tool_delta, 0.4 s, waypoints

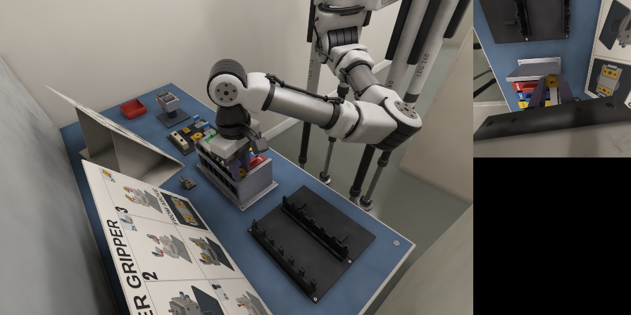R -37 405 381, 0 100 -1, -68 0 -73, 24. Base. Camera 535, -8 68 73, 99 12 0

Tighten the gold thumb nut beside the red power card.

R500500500500500498494 B500500500
